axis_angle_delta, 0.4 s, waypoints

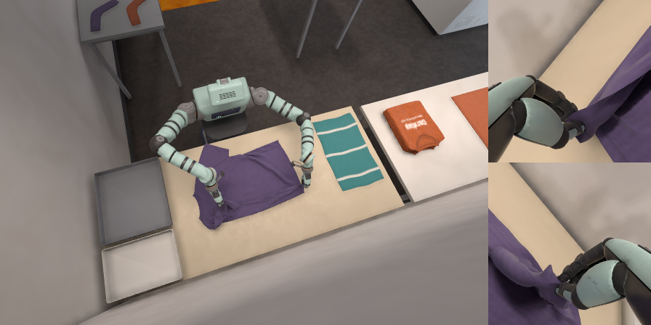R 677 -186 133, 11 1 -99, 99 8 11, 0, tips 14 37 103, 18 49 105, 4 45 104. L 712 324 65, 4 0 -100, -100 6 -4, 0, tips 16 -36 103, 19 -48 106, 7 -45 105. Base. Camera 937 -164 1430, -32 13 -94, 30 95 3

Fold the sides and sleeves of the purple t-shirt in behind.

right position: -3.6 0.3 -6.0; rotation: -0.05 1.00 0.02 0.7; thumb: 0.4 2.8 -1.8; index: -0.2 -2.4 -1.2; middle: 0.0 -0.7 -0.4
left position: -1.9 -0.1 -2.2; rotation: -0.03 1.00 0.01 1.8; thumb: 0.2 -2.8 -1.7; index: -0.3 2.2 -1.2; middle: -0.3 1.0 -0.6
base: 0.0 0.0 0.0
